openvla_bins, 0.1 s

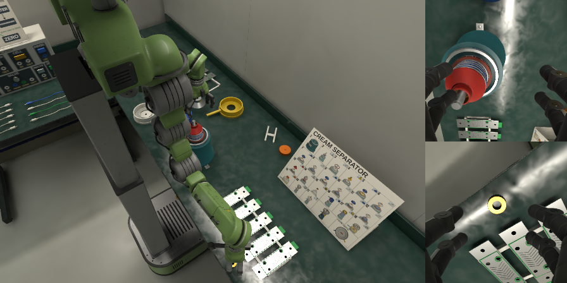R 77 430 1010, 2 64 77, 1 -77 64, 74, tips 19 -45 146, 18 45 146, -18 45 146, -18 -45 147. L -63 -154 1268, 2 65 76, 83 -43 35, 100, tips 18 58 147, 18 -58 147, -18 -58 146, -18 58 146. Base. Camera 1919, -2 -64 -77

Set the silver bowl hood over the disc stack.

128 128 128 128 128 128 151 128 128 128 128 128 128 128 128 128 128 128 128 131 119 137 128 132 132 202 128 128 128 128 128 128 128 128 128 128 128 128 128 128 128
